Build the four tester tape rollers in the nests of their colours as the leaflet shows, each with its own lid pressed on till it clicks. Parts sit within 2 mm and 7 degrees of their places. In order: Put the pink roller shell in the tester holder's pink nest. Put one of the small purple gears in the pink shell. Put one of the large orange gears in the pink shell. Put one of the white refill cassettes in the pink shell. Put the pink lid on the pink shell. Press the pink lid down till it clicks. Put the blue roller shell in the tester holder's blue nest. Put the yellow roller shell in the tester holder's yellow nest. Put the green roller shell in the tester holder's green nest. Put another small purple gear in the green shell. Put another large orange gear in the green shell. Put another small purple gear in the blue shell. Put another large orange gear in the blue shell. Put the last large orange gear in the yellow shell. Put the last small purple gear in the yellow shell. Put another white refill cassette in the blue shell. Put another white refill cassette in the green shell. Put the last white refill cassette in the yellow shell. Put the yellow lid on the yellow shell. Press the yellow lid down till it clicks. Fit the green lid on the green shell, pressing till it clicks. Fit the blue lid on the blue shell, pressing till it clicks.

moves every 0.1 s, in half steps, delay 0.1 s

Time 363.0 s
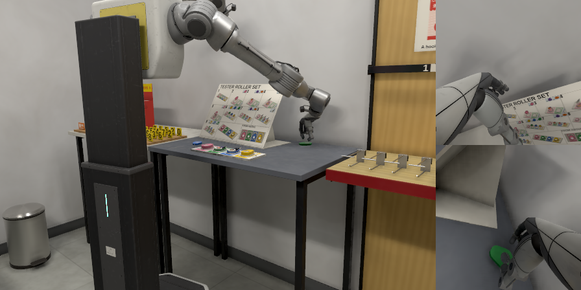C511 R604582675500600500481500598031t514518623i516583624m507547580r489544571e560507583 L516465711500600500450500414104t509510633i525388635m507387635r489387631e416405698

hold
hold
R496494498
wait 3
R492504496
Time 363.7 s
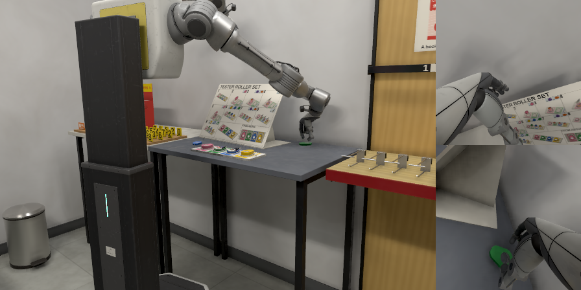C511 R604581675500600500481500598031t514518623i516583624m507547580r489544571e561507582 L516465711500600500450500414104t509510633i525388635m507387635r489387631e416405698

R488514497
R485520496500502500500
R486520498
R490518497
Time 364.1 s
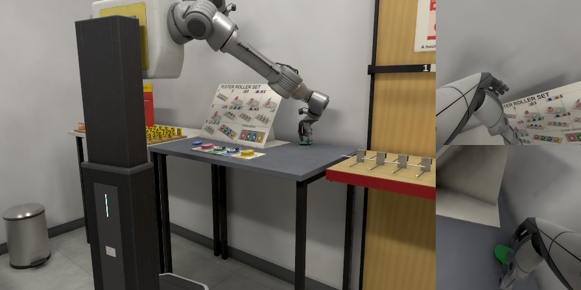C511 R602585674500600500482500598031t514518623i516583624m507547580r489544571e560509582 L516465711500600500450500414104t509510633i525388635m507387635r489387631e416405698

R493514497
R496508498
hold
R496502498
